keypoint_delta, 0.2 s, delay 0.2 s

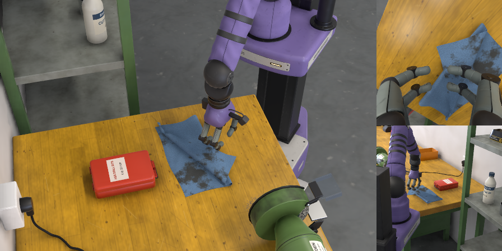R 80 1149 1093, 5 100 4, -57 6 -82, 29, tips 18 -22 130, 18 22 130, -18 22 130, -18 -22 130. Camera 1201, -1 71 71, 100 1 0

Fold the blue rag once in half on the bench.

R549523481482503496497498487t500500500i500500500m500500500r500500500
